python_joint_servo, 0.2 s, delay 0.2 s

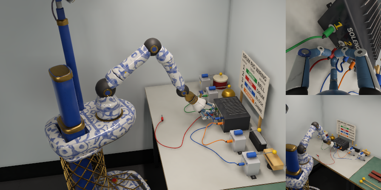R joints 14 49 -9 109 5 -20 67, 616 -236 43, 59 -33 -73, -10 -94 34, 11, tips 0 -15 133, 10 6 132, -12 8 134. Torso joints 536. Base. Camera -485 -1413 1188, 41 75 -53, 86 -51 -6
arm.servo_j([0.237, 0.853, -0.153, 1.900, 0.085, -0.341, 1.167])
arm.gripper.move(0.011)
arm.move_thumb(0.000, -0.015, 0.133)
arm.move_index(0.010, 0.006, 0.132)
arm.move_middle(-0.012, 0.008, 0.134)
torso.move(0.536)
base.move(0.000, 0.000, 0.000)

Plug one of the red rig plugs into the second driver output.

arm.servo_j([0.237, 0.858, -0.153, 1.884, 0.086, -0.330, 1.166])
arm.gripper.move(0.008)
arm.move_thumb(0.000, -0.012, 0.132)
arm.move_index(0.010, 0.005, 0.132)
arm.move_middle(-0.010, 0.006, 0.132)
